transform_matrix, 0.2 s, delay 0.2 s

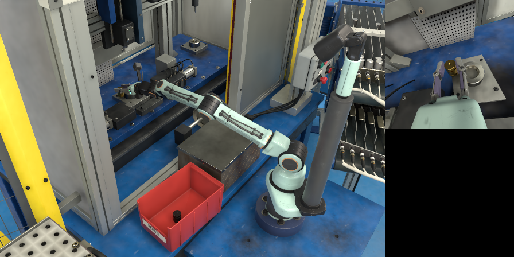R 536 -487 188, 66 -65 -36, -70 -71 0, 25. Camera 391 811 1017, -8 -77 -63, -99 10 0
matrix: 0.257 -0.702 0.664 0.536 -0.258 -0.712 -0.653 -0.487 0.931 -0.004 -0.364 0.188; gripper: 0.025

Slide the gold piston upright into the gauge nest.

matrix: 0.255 -0.702 0.665 0.510 -0.256 -0.712 -0.654 -0.502 0.932 -0.004 -0.361 0.211; gripper: 0.016
